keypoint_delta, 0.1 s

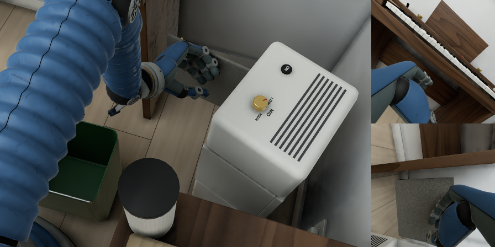R 108 1030 613, 77 64 -4, 4 1 100, 19, tips 26 52 197, 37 97 199, 7 98 199, -22 99 194. L -505 828 642, 94 33 9, 11 -5 -99, 154, tips 26 17 196, 37 -167 198, 7 -168 200, -22 -169 194. Camera 1441, 5 90 43, 100 -6 0

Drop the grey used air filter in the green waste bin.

R520503523499500493501499502t500500500i500501499m500500500 L500500500500500500501500500t500500500i500500500m500500500
